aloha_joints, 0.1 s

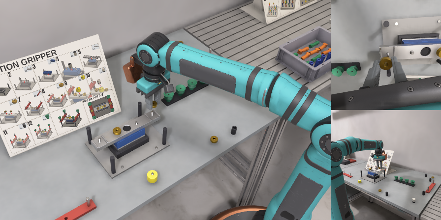R joints -18 -8 105 0 83 8, 545 157 143, 0 -1 -100, -18 98 -1, 26. Base. Camera -172 696 1031, 54 -45 -72, -60 -80 4
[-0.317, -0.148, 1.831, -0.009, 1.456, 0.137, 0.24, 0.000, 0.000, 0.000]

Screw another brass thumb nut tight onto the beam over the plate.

[-0.393, -0.124, 1.818, 0.000, 1.445, 0.012, 0.13, 0.000, 0.000, 0.000]
